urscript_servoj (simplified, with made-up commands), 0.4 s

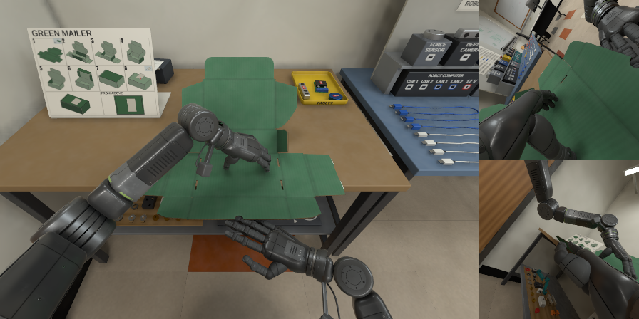R joints -4 17 -11 121 78 -53 -63, 357 -31 711, 27 60 -75, 31 68 66, 43, tips 55 91 68, 27 146 94, 5 153 102, -19 142 100, -39 124 84. L joints 67 16 -51 83 68 -73 -46, 570 -18 795, 27 -2 -96, 2 100 -1, 96, tips 14 9 123, 22 -108 122, 4 -101 125, -13 -102 122, -28 -100 104. Torso joints 179. Base. Head 0 37. Camera 161 -1 1261, 69 0 -73, 0 -100 0
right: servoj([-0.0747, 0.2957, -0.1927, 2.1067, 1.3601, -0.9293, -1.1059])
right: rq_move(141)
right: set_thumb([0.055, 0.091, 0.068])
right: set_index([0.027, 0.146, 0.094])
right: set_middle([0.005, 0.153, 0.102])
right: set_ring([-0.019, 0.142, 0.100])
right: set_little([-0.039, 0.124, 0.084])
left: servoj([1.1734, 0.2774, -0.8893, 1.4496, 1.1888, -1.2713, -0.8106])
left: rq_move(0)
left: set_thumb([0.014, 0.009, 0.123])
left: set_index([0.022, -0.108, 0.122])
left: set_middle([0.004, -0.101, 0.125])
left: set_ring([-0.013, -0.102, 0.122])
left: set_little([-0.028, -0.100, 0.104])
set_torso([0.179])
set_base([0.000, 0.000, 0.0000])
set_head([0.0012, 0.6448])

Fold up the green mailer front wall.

right: servoj([0.1127, 0.3647, -0.2218, 2.2837, 1.0963, -1.1429, -0.6369])
right: rq_move(142)
right: set_thumb([0.056, 0.091, 0.068])
right: set_index([0.027, 0.145, 0.095])
right: set_middle([0.004, 0.153, 0.102])
right: set_ring([-0.015, 0.150, 0.090])
right: set_little([-0.042, 0.126, 0.080])
left: servoj([1.1553, 0.2832, -0.8832, 1.4429, 1.1980, -1.2540, -0.8313])
left: rq_move(31)
left: set_thumb([0.019, 0.004, 0.125])
left: set_index([0.021, -0.100, 0.126])
left: set_little([-0.028, -0.101, 0.105])
set_base([0.000, 0.000, 0.0001])
